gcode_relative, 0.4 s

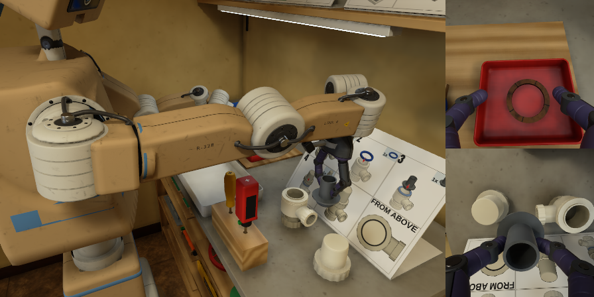R 540 -225 192, 0 0 -100, 8 100 0, 28, tips 0 -21 145, 0 23 146. L 633 298 68, 64 0 -77, 1 -100 0, 78, tips 0 48 146, 0 -47 147. Base. Camera 63 -688 624, 36 81 -47, 91 -41 -1

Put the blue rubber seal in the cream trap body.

T1 G91 G1 X-0.3 Y0.4 Z0.2 A0.0 B0.0 C0.0 S13.5
T2 G91 G1 X-8.6 Y45.8 Z10.8 A0.4 B-4.0 C1.1 S81.4
